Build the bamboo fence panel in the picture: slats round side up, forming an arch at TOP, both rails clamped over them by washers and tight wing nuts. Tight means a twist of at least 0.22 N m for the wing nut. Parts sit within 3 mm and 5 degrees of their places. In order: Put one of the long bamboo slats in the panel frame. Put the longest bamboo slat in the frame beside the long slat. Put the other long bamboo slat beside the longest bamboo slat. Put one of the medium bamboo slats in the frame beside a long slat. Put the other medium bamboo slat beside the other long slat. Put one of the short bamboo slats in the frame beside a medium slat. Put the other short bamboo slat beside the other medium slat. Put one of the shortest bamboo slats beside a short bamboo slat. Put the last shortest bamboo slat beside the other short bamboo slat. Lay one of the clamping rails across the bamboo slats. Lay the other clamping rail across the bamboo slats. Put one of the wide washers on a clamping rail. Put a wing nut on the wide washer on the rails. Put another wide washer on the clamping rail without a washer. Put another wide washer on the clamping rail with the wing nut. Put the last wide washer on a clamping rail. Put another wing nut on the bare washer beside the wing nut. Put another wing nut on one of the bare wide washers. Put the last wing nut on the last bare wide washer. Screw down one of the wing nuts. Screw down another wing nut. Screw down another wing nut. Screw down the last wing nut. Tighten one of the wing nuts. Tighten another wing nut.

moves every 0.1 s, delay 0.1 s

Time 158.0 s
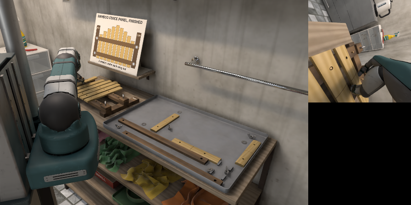C527 R383645605537586534423509563019t515523624i514570625m507546562e410579487

R498502501
Rt501510498i502490498
R499502501t501512498i502488498
R500501499t501508499i502492499
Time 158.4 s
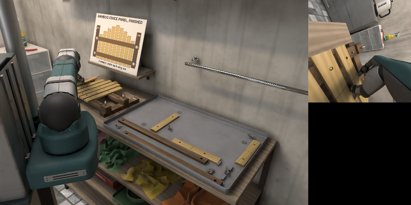C527 R383645605537586534423509563019t515523624i514570625m507546562e410581488

hold
Rt501509499i501491498
R500502500t501510498i501488497
Rt502512498i502487497
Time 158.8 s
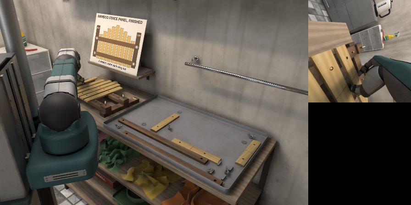C527 R383645605537586534423508563019t515524624i515570626m507546562e410580487

Rt501514497i502485496
Rt502516496i503484495
Rt502518496i502482495
hold
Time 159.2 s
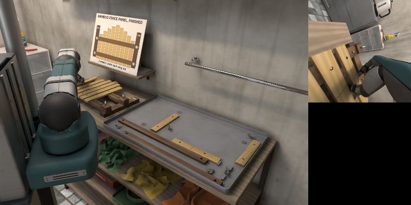C527 R383645605537586534423509563019t515524624i515569625m507546562e410580487

R500502499499501501500
R500502499499502501500
R501501499499502501500
R501501499499502501500
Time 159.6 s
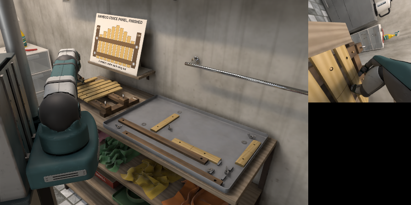C527 R383646605537587533423508563018t514524624i514570625m507546562e410581488

hold
hold
R500501500500499499500
R499501500501498498500
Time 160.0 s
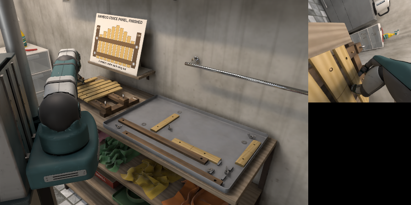C527 R383646605536588532424508565018t514525624i514570625m507546562e410581488

R499501500502498499500
R500502500501499499500
R500501500500500500500
R500501500499501501500
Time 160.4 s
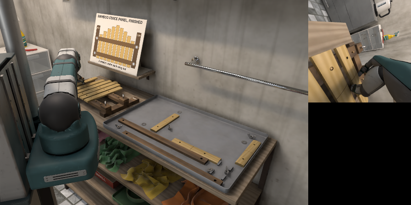C527 R383646605537587534423508563018t514525624i514570625m507546562e410580487

hold
hold
Rt502513497i502486497
R500502500t501504499i501495499
Rt500499500i500501500
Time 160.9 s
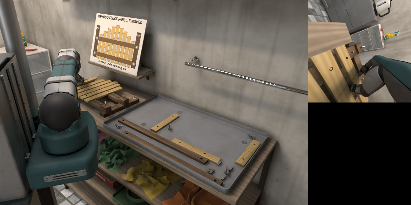C527 R383646605537587533423508564018t514525624i514570625m507546562e410581488

Rt500497500i500503500
R501501499t500495500i500505500
R501500500t501493500i501505500m500499505
R500497500t502492501i501503500m500499506
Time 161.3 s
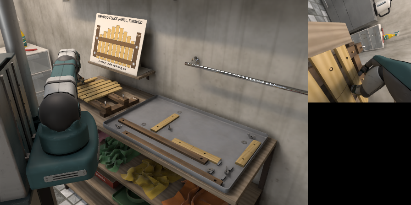C527 R383646605537587533423508564020t514524624i514573625m507546562e410581488

R500493499t502491501i501500500m500498508
R502486497t502491501i500499500m500499507
R503478494t500499500
R502473491t500502500m500500503
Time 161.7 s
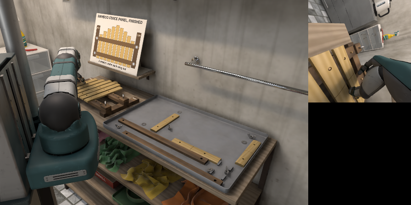C527 R383644605537587533423509564028t515517625i515576625m507544569e410577487

R501472489
R501478490m500500501
R501485493
R501493497
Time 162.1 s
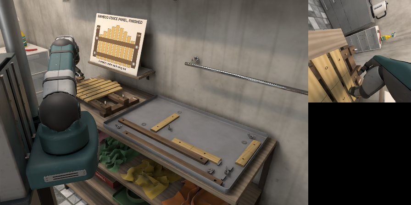C527 R384634601537587533423508564027t516517625i515575625m507543573e411562484

hold
hold
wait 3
R501500500
hold
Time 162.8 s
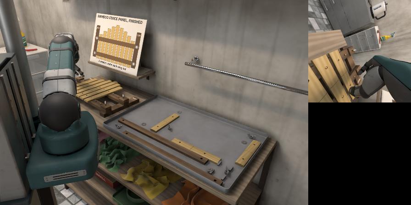C527 R384631600537587533423508564027t516518625i515575625m507543574e411561484

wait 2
R514500503499503500500t499505500i500495500
R530500504499506501500
R546500495500508502500t499505500i500495500
R553499481500509502500t500505500i500495500
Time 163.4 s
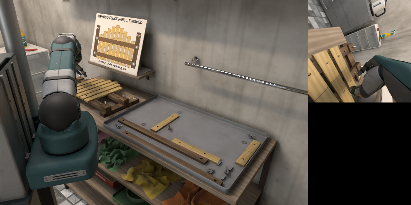C527 R390631601537588530426509566022t515521625i515572625m507543574e414561484

R556498470499510502500t500505500i500495500
R557500466499511502500t500505500i500495500
R556501464499511502500t500505500i500495500
R554501462499511502500t500505500i500495500
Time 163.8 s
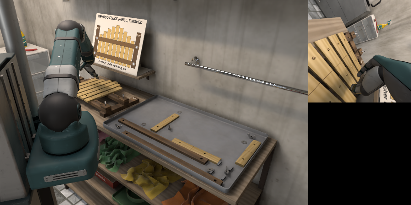C527 R412631591539589525435506576014t515526625i515566626m507543574e423544478

R553500461499511502500t500505500i500495500
R553501461499511502500t500505500i501494500
R553501460499512502500t500505500i501494500
R553501459499512502500t500505500
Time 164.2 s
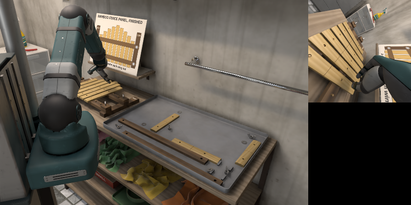C527 R434632575539590519448505585005t515532625i515560626m507543574e432531470

R552501458499512502500t500504499i500496499
R552502458499513502500t500509497i501491497m500500498
R551502458499513502500t500502500i500499500m499500501
R551502457499514502500i500502501
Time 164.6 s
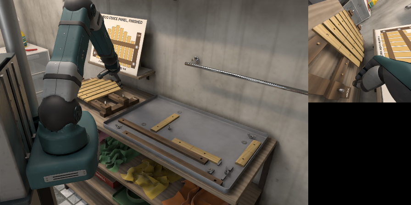C527 R454632558538592511463504593000t515538624i516554625m507543573e439523461

R551502456499514502500t500498501
R551502456500515502500
R551503456500515502500
R550503454500515502500
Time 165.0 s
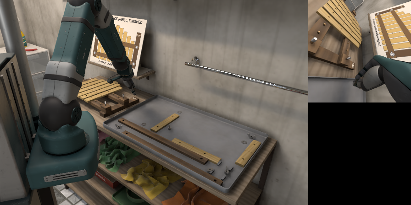C527 R472633542537593505480503598000t515538624i516555626m506543575e446517453

R550503453500516502500
R550504453500516502500
R550504453500516502500
R549505452500517502500
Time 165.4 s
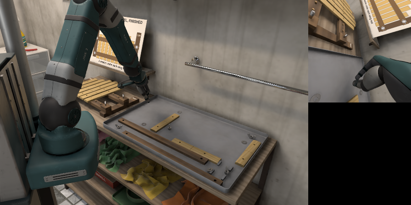C527 R491635523534594498502502600000t515538624i516556626m506543575e453514446

R548505451501517502500
R548505450501517501500
R547505450501517501500
R546507449500518502500
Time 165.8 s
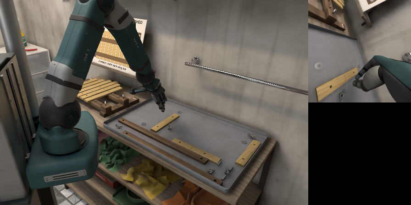C527 R511637502529595490529501596000t515538624i516556626m506543575e459513439

R545508448501518501500
R544509446501518501500
R542511444501517501500
R538513444501517501500
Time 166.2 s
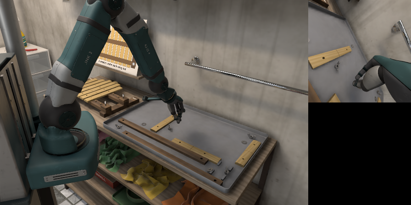C527 R528640481524596485552501586000t515538624i516556626m506543575e467514433

R530514448501515501500
R521514455500512500500
R511514465500509500500
R505512475500506500500
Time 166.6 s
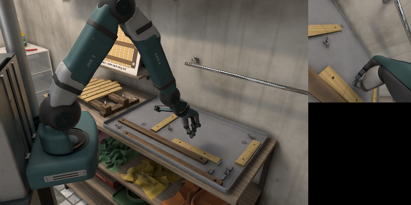C527 R540646462519597482569500573000t515538624i516556626m506543575e475517428

R502507486
R501503493
hold
hold
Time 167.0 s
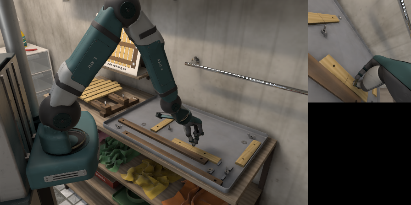C527 R541649455517597481573500569000t515538624i516556626m506543575e478518426

R500507500
R500514500500500499500
R500515500
R500511500
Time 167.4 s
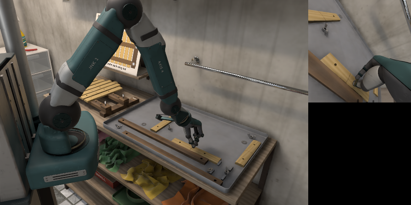C527 R541652455518597481572500569000t515538624i516556626m506543575e480520427

R499506500500500500500
R499504500
R501505502
R503505504500500501500
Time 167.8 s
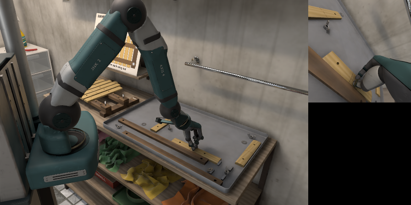C527 R541654455519596481572499569000t515538624i516555625m506543575e482521428

R504504506i499502500
R505504507
R505504506t501502500i499504501
R505504506501500501500
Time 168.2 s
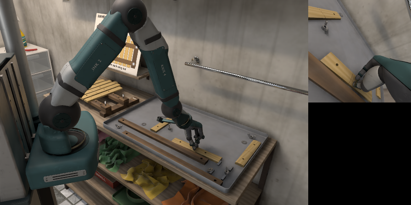C527 R542654457518597482572500569000t514536625i516554625m506543575e482522429

R504502505t502503499
R501500502500500500500t502504499i499503501
R500496501
R500491500t501495500i499509501
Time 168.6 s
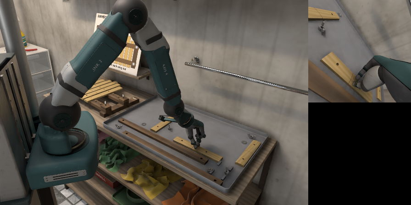C527 R544654458517597482573500569000t515537624i516555625m506543575e483522429

R500487500t500481500i499518499
R499486499t499480500
R499491499
hold
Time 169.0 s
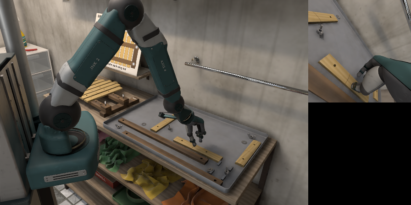C527 R544650458517597482572500569017t516525624i515571625m506544575e480520428

hold
hold
R500508500501502501500
R501515500502503501500
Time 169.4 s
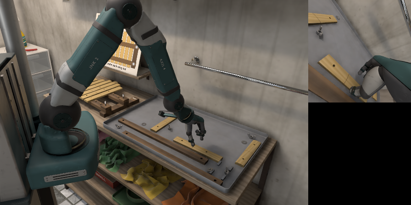C527 R544649458517597482572500569026t515519624i515575625m506544575e479519427

R501518500501502501500
R500515500
R499511500
R500508500
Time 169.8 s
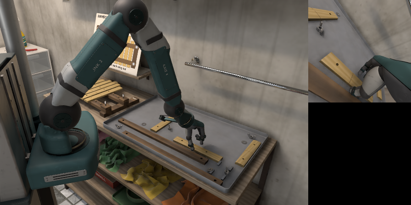C527 R544655458516597483574500567026t515518624i515575625m506544575e483523429

hold
R500502500
Rt500505500i500496500
hold
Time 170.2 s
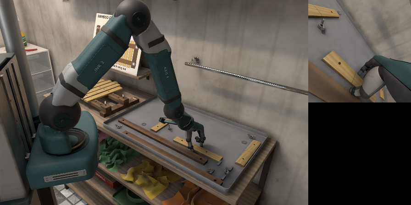C527 R544657458516597483574500567026t515519624i515575625m506544575e485524430

hold
Rt501504500i500496500
R500501500i500496500
R500499500t501504500i500496500
R500497500t501502500i501497500
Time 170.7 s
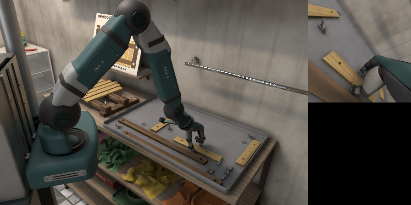C527 R544657458516597483574500567020t515523624i515572625m506543574e485524430

R500492500t501509498i501491498m500500497
R500487500t501512497i502487497
R500482500t500507499i501493499m501500497
R500480500t500507499i501492499m501500497
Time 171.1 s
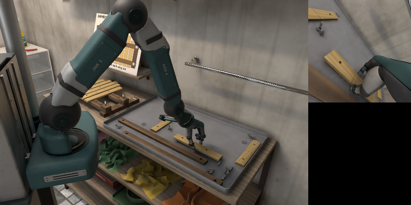C527 R544654458516597483574500567018t515524624i515571625m506543572e483522429

R500479500m500500497
R500481500m500500497
R500488500
R500495500m500500497
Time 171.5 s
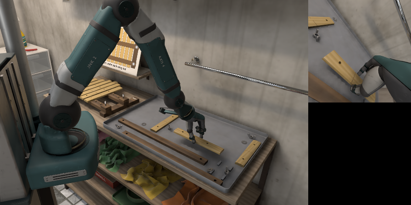C527 R544645458516597483574500567018t515524624i516571626m506543568e477517426

hold
hold
R492488506500497499500t500508498m500500497
R482477514500494499500
